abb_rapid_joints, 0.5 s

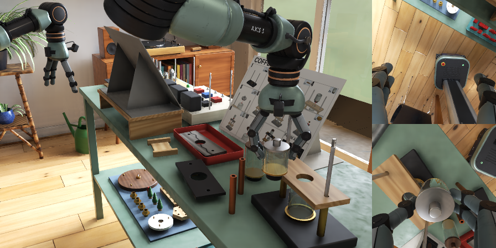R joints -8 56 81 58 -77 -123, 375 -573 188, 0 0 -100, -43 90 0, 45, tips 0 -31 145, 12 31 146, -12 30 146. L joints -4 0 110 0 -106 90, 390 238 193, 0 0 -100, 0 -100 0, 126, tips 0 75 145, 12 -74 147, -12 -74 147. Torso joints 940. Base. Camera -304 -889 525, 72 60 -36, 64 -77 0
T_ROB_R: MoveAbsJ [-7.7,56.3,80.6,57.7,-77.1,-123.2], vmax, fine, tool0;
T_ROB_R: g_MoveTo 45.1;
T_ROB_R: Set_thumb [0.0,-31.4,145.2];
T_ROB_R: Set_index [11.5,31.5,146.4];
T_ROB_R: Set_middle [-11.5,30.2,146.4];
T_ROB_L: MoveAbsJ [-4.1,0.4,110.4,0.3,-106.4,90.1], vmax, fine, tool0;
T_ROB_L: g_MoveTo 126.1;
T_ROB_L: Set_thumb [0.0,75.1,145.4];
T_ROB_L: Set_index [11.5,-74.1,146.5];
T_ROB_L: Set_middle [-11.5,-74.1,146.5];
Set_torso [940.4];
Set_base [0.0,0.0,0.0];

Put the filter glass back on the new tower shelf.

T_ROB_R: MoveAbsJ [10.3,49.6,63.2,49.0,-82.6,-135.5], vmax, fine, tool0;
T_ROB_R: g_MoveTo 30.3;
T_ROB_R: Set_thumb [0.0,-14.8,140.8];
T_ROB_R: Set_index [11.5,17.4,143.4];
T_ROB_R: Set_middle [-11.5,17.2,143.4];
T_ROB_L: MoveAbsJ [-4.1,0.4,110.5,0.4,-106.4,90.1], vmax, fine, tool0;
